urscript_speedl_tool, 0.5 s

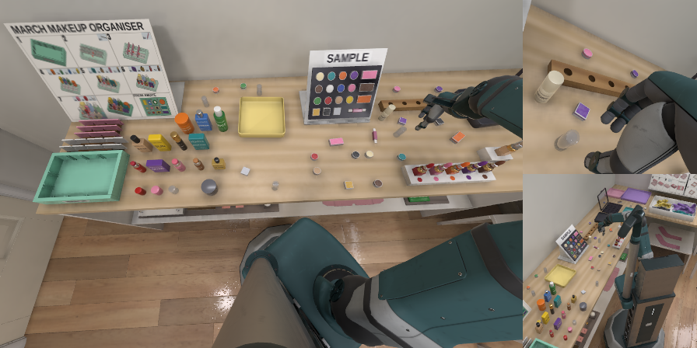R 521 493 377, 0 100 -1, 56 1 83, 37, tips 15 21 125, 21 73 125, 4 73 125. Base. Head 52 69. Camera 606, 0 93 36, 100 0 0

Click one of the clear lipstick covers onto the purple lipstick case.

speedl(in_tool([0.018, 0.019, 0.099, 0.00, 0.00, -0.02]), a=5)
rq_move(155)
set_thumb([0.000, 0.000, 0.000])
set_index([0.000, 0.000, 0.000])
set_middle([0.000, 0.000, 0.000])
set_base([0.000, 0.000, 0.000])
set_head([0.00, 0.00])
